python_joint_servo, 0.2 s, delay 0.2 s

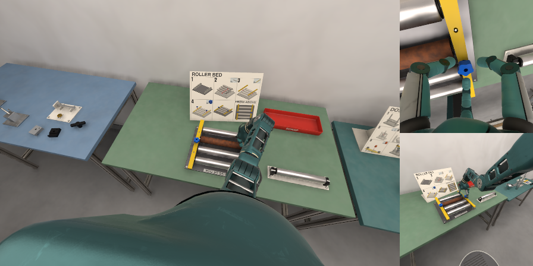R joints 7 36 54 26 -79 112, 581 -41 87, -10 -18 -98, -50 -84 21, 48, tips 0 -32 152, 28 16 152, -28 16 152. Torso joints 828. Base. Camera 96 26 861, 52 21 -83, 37 -93 0
arm.servo_j([0.121, 0.635, 0.948, 0.452, -1.387, 1.948])
arm.gripper.move(0.048)
arm.move_thumb(0.000, -0.032, 0.152)
arm.move_index(0.028, 0.016, 0.152)
arm.move_middle(-0.028, 0.016, 0.152)
torso.move(0.828)
base.move(0.000, 0.000, 0.000)

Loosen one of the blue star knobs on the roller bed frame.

arm.servo_j([0.108, 0.600, 1.005, 0.314, -1.216, 2.430])
arm.move_thumb(0.000, -0.033, 0.152)
